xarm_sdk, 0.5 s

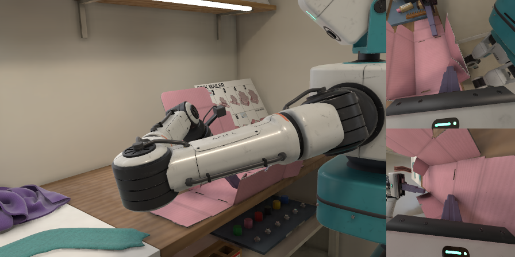R 383 -132 16, 6 82 -57, -3 -57 -82, 0. L 359 84 49, -10 -63 -77, -99 16 0, 0. Base. Camera -168 806 380, 67 -72 -20, -74 -67 -4
right.set_servo_cartesian([382.5, -131.8, 15.9, -124.7, -0.6, -4.0])
right.set_gripper_position(0)
left.set_servo_cartesian([358.8, 83.7, 48.6, -179.9, -39.9, -99.0])
left.set_gripper_position(0)
base.move(0.0, 0.0, 0.0)

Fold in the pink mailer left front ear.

right.set_servo_cartesian([381.8, -132.3, 4.9, -126.1, -0.2, -4.0])
left.set_servo_cartesian([369.6, 94.4, 50.6, -179.9, -40.0, -98.1])
base.move(0.1, 0.0, 0.0)
